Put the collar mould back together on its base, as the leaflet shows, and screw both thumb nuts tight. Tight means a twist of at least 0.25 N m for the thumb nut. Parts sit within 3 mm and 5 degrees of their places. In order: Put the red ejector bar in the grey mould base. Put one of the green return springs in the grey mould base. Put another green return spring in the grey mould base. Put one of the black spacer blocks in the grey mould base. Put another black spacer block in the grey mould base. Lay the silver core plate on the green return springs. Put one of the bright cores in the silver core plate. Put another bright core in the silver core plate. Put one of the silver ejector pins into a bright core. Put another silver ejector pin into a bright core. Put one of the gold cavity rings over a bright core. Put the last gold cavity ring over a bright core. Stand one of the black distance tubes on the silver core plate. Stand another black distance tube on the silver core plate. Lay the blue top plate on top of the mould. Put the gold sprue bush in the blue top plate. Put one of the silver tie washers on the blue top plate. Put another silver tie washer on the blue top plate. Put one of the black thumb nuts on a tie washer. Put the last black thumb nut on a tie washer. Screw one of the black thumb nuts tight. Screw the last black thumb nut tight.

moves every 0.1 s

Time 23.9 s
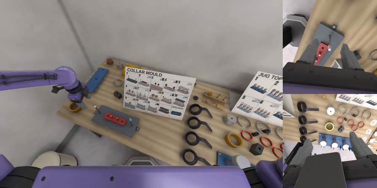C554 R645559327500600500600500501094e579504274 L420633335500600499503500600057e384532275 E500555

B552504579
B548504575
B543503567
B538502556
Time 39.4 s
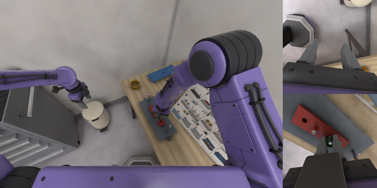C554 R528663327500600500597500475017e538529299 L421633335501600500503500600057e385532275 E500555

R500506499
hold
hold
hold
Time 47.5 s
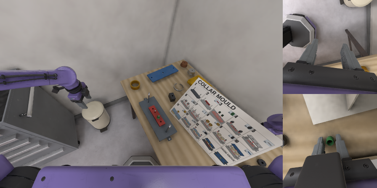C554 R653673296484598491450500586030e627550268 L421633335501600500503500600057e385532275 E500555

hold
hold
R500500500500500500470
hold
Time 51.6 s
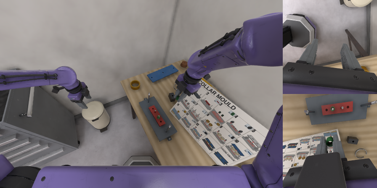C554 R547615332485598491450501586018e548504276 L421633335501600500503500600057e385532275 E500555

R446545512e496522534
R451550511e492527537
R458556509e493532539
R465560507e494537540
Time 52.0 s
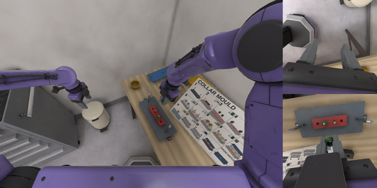C554 R531631336485598490450501586018e546513288 L421633335501600500503500600057e385532275 E500555

R474562505e495540538
R482560504
R490551502
R495539500
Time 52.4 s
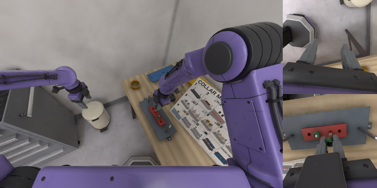C554 R524651337485598490450501586018e544526299 L421633335501600500503500600057e385532275 E500555

R498523499501500500500
R499511499
hold
hold
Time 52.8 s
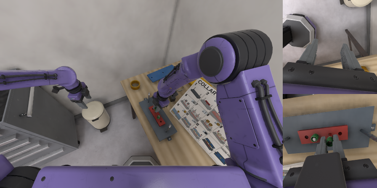C554 R523657337485598491450500586018e544530302 L421633335501600500503500600057e385532275 E500555

hold
R500501500
hold
R500502500
R500503500
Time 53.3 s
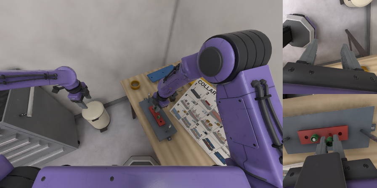C554 R523657337485598491450500586018e544530302 L421633335501600500503500600057e385532275 E500555

R500505500
R500506500
R500507500
R500507500
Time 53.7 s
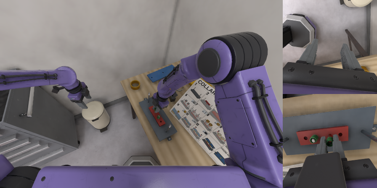C554 R523658337485598491450500586018e544531303 L421633335501600500503500600057e385532275 E500555

R500507500
R500506500
R500506500
R500506500
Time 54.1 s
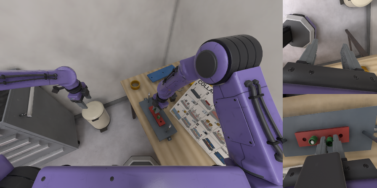C554 R523661337485598491450500586018e544533304 L421633335501600500503500600057e385532275 E500555

R500507500
R500507500
R500507500
R500506500
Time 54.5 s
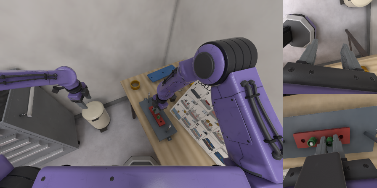C554 R523663337485598491450500586018e544535305 L421633335501600500503500600057e385532275 E500555

R500506500
hold
hold
hold
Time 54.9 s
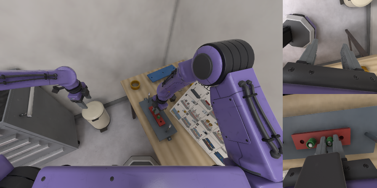C554 R523665337485598491450500586018e544536306 L421633335501600500503500600057e385532275 E500555

R501501500500500500514
R501501500500500500512
hold
R500500500
R500498500
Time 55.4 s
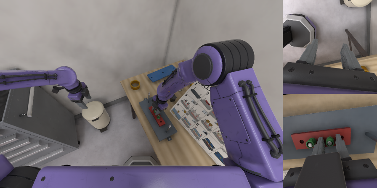C554 R523665337485598491450500586030e544536305 L421633335501600500503500600057e385532275 E500555

R500491499
R500483500
R500476500500502500500
R500472501501505499500
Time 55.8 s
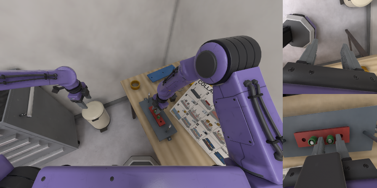C554 R523662337485598491450500586030e544533304 L421633335501600500503500600057e385532275 E500555

R502470503501513499500
R506469506501522498500
R511470512500530498500
R517472517500534497516e501482487
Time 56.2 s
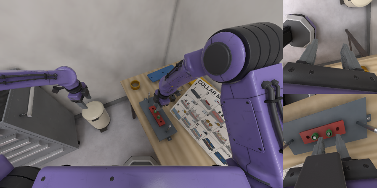C554 R524652339485599495464499593030e543525298 L421633335501600500503500600057e385532275 E500555

R522477522500535497500e504488491
R526481525500536497500e507493496
R528487527500536497500e505498500
R529490527499535497500e506501503
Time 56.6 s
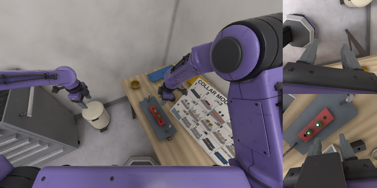C554 R531644346488599501504500600046e545522296 L421633335501600500503500600057e385532275 E500555

R527494526499533497500e502505505
R526496525499531497500e500508506
R526498524499531497500e502509508
R527499525499532497500e503511509
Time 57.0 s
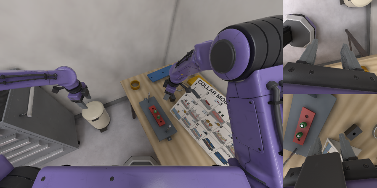C554 R541642355492600504545500589046e546524298 L421633335501600500503500600057e385532275 E500555

R528502526498534497500
R529505527498535497500
R528509526498535498500e504523516
R527514525498535498500e507525517
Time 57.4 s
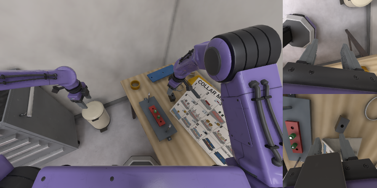C554 R551643364497600503576500565046e546530303 L421633335501600500503500600057e385532275 E500555

R523521521498535498500
R519525516498533498500
R512526510498529499500
R506522505498523499500
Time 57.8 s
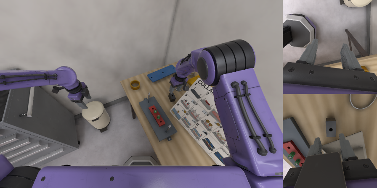C554 R557650370499600501594500535046e548539308 L421633335501600500503500600057e385532275 E500555

R502515502499514500500
hold
hold
hold
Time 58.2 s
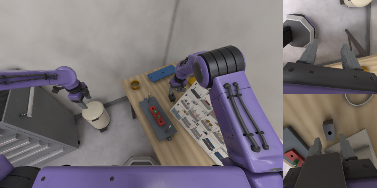C554 R558654371500600500598500519046e548543309 L421633335501600500503500600057e385532275 E500555

R500509499
R500519499
R500528499
R500530500
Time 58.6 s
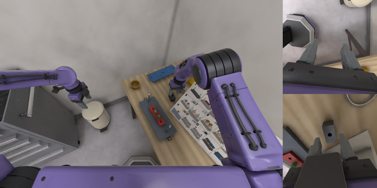C554 R558658371500600500598500519046e548546311 L421633335501600500503500600057e385532275 E500555

R500525500
R500518500501499499500
hold
R500503500501500499460
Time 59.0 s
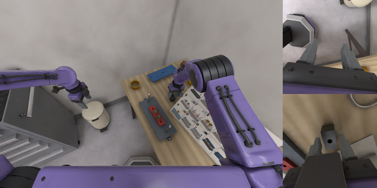C554 R558666371500600500598500520046e548552312 L421633335501600500503500600057e385532275 E500555

R500500500500500500460
R500500500500500500469
hold
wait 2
R500499500
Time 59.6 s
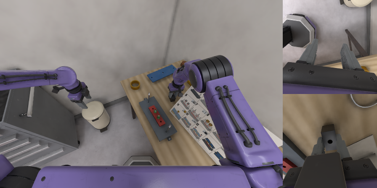C554 R558666371501600500598499520031e548552312 L421633335501600500503500600057e385532275 E500555

R500492500
R500483500500498500500
R499474500500490500500
R496468498500481500500
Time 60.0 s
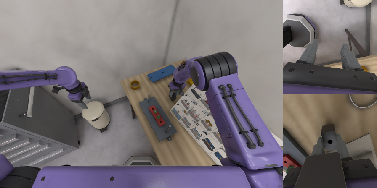C554 R558662371501600500597499523031e548548311 L421633335501600500503500600057e385532275 E500555

R491463498500472500500
R486461496500466500500e497470488
R480461495499463500500
R475464493499461500500
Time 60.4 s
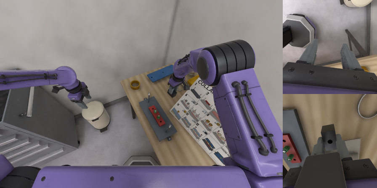C554 R553648369500600501580499560031e548538307 L421633335501600500503500600057e385532275 E500555

R469467492499461500500
R466471491500461500500
R463475491500462500500e499480488
R461478490500462500500e500483490
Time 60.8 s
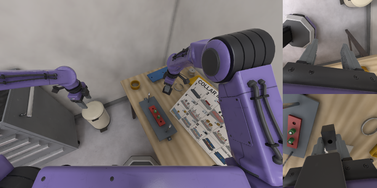C554 R543640367500600501551499586031e546530303 L421633335501600500503500600057e385532275 E500555

R460480490500462500500e499486491
R459482490500462501500
R458484490500462501500
R457486489500462500500
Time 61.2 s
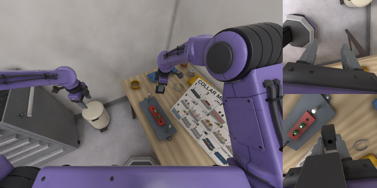C554 R530634364500600501509499600031e545526300 L421633335501600500503500600057e385532275 E500555

R458488489500462500500
R460490489500464500500e500498499
R466491491500469500500
R472494492499476501500
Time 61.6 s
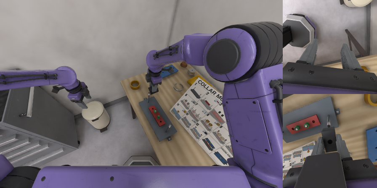C554 R516630360502600501464499593031e543525298 L421633335501600500503500600057e384532275 E500555

R479496494499485502500
hold
hold
R494501498 L498500499
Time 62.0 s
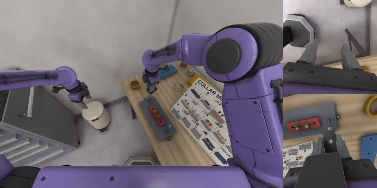C554 R513629359502600501455500589032e543525298 L421633335501600500503500600057e385532275 E500555

L500500500
L500500500
R496502499498501504500
R496502498497501506500
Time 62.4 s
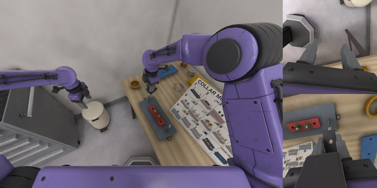C554 R513629359501600500455500589031e543525299 L421633335501600500503500600057e385532275 E500555

R494502498495501511500
R493502497494501515500
R492503497493501517500
R493503497493501517500
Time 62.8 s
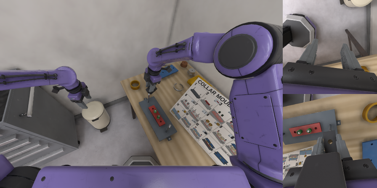C554 R512629359490599496455499589032e550526301 L421633335501600500503500600057e385532275 E500555

R493504497493501514500
R494504498495500511500
R494504498496500507500
hold
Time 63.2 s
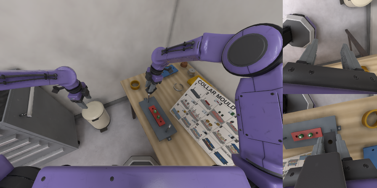C554 R511629359478597490455499589032e557528304 L421633335501600500503500600057e384532275 E500555

hold
hold
R496505499498501506500
R496505499496501509500
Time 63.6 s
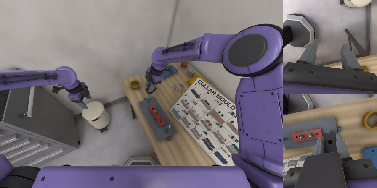C554 R510629359476596489455499589032e558529304 L421633335501600500503500600057e385532275 E500555

R496506499494502514500
R496507499493502517500
R495507498493502518500
R495507498493501516500
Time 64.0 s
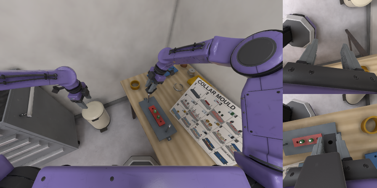C554 R510629359463592485456497590032e566533307 L421633335501600500503500600057e384532275 E500555

R494508497494501513500
R494509497495501509500
R493509497
R493509497497500504500
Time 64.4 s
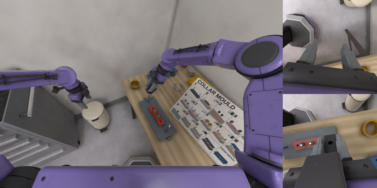C554 R510628359454587481457496590032e571537308 L421633336501600500503500600057e384532276 E500555

hold
hold
hold
hold
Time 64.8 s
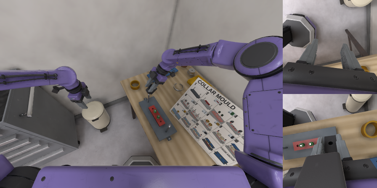C554 R510629359453586480456497590032e571537308 L421633335501600500503500600057e384532275 E500555

R495508498497501505500
R496508498496501507500
R497507498495501510500
R496507498494500514500
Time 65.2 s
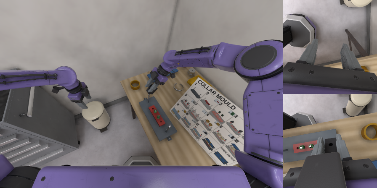C554 R510629359449583479457497590031e574540309 L421633336501600500503500600057e385532275 E500555

R494508497492500516500
R492510497491500517500
R490511496492500516500
R489512495493500514500
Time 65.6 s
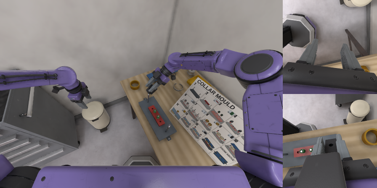C554 R510629359437572473457496590032e578547311 L421632336500600500503500600057e384532276 E500555

R489513495495500511500
R488512496496500508500
R497502501
R501499499500500500500 B500500500
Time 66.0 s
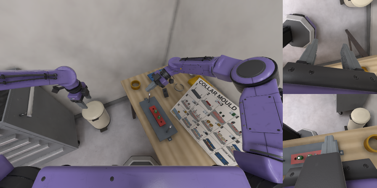C554 R508632357430565469457496590000e582553310 L421633335501600500503500600057e386532274 E500555

hold
hold
hold
R499501501
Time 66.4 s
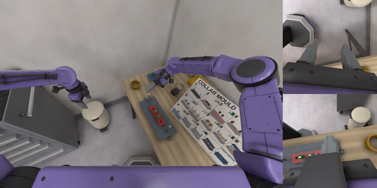C554 R508632357431566469457497590000e581553311 L421633335501600500503500600057e385532275 E500555

hold
R502493500502500496500
R505484499505501490500
R510470499508502481500
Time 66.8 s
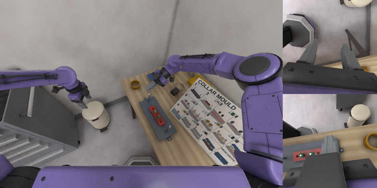C554 R508629357435570472457496590000e580550310 L421633335501600500503500600057e385532275 E500555

R517461497511503474500
R525454495512503469500
R533452492513503466500
R539453490513503465500
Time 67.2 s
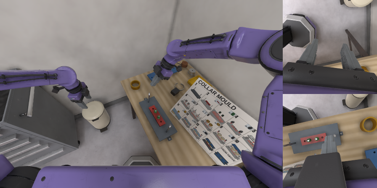C554 R517615356462591485459498591000e575527302 L421633335501600500503500600057e385532275 E500555

R543454490513503465500
R540460490511503469500
R534467491509502474500
R524479494506501482500
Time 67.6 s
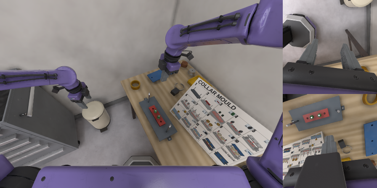C554 R529602353494600499462499592000e565510287 L421633335501600500503500600057e385532275 E500555

hold
hold
R502500500
hold
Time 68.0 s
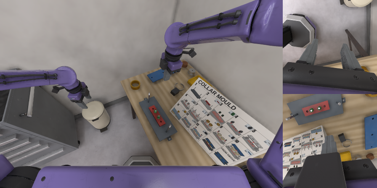C554 R531600352500600501462499592000e562508283 L421633335501600500503500600057e385532275 E500555

hold
hold
hold
B502500496
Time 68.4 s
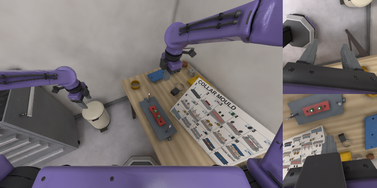C554 R531600352500600500462499592000e562508284 L421633335501600500503500600057e385532275 E500555

B508500485
B515500471
R502501502 B522499457
R503502503499501500500 L503501504 B528499444
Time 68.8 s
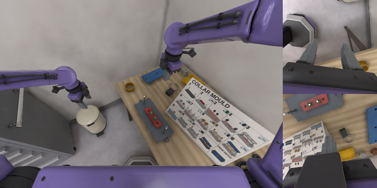C554 R532600353500600501462499592000e563508284 L421633336501600500503500600057e385532276 E500555

B534498434
B538497427
B541497421
R502500500 B543497419
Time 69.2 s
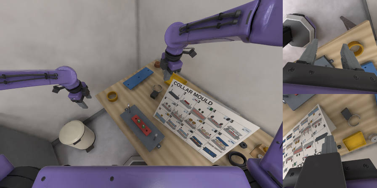C554 R532600352500600500463500593000e561508283 L422633336501600500503500600057e384532270 E500555

L501500500 B543497419
B541497420
B538497426
B535498434
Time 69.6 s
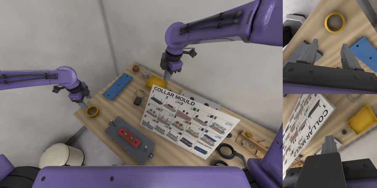C554 R532600352500600500463500593000e561507282 L422633335501600500503500600057e384532270 E500555

R500499498 B530498445
B523499456
R498499499 B516499469
R498499498 L498499497 B509499484
